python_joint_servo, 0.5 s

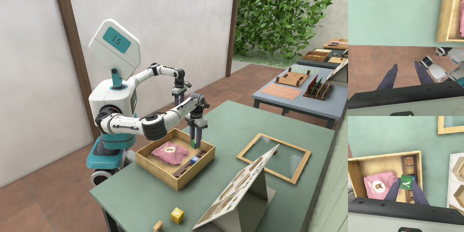R joints 107 40 -99 94 103 -90 22, 486 -190 136, 0 1 -100, 53 -85 -1, 39. L joints 103 52 -91 110 101 -96 24, 425 231 136, 0 0 -100, -56 -83 1, 60. Torso joints 290. Base. Camera 352 -1090 801, 2 88 -48, 100 -4 -3
right.servo_j([1.870, 0.692, -1.733, 1.645, 1.806, -1.573, 0.383])
right.gripper.move(0.039)
left.servo_j([1.797, 0.911, -1.591, 1.912, 1.762, -1.672, 0.416])
left.gripper.move(0.060)
torso.move(0.290)
base.move(0.000, 0.000, 0.000)

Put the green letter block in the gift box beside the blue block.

right.servo_j([1.825, 0.917, -1.740, 1.825, 1.732, -1.558, 0.104])
right.gripper.move(0.000)
